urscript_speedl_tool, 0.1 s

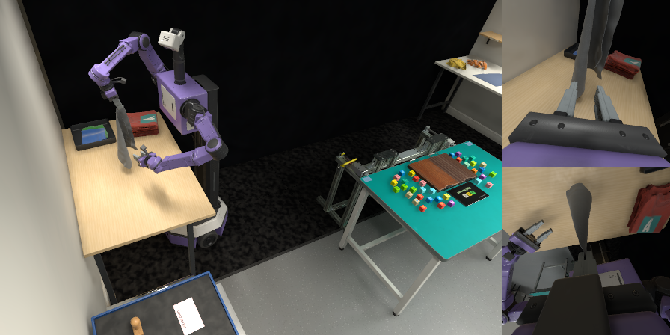R -628 984 1578, 27 95 14, -45 0 89, 2. L -526 1211 1452, -67 30 68, 71 0 70, 34. Base. Camera 2219, 5 65 76, 100 -8 0

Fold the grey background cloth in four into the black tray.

speedl(in_tool([-0.003, 0.007, 0.004, 0.06, -0.02, 0.14]), a=5) # right
rq_move(255) # right
speedl(in_tool([0.002, 0.010, 0.012, 0.03, 0.02, 0.00]), a=5) # left
rq_move(163) # left
set_base([0.000, 0.000, 0.00])
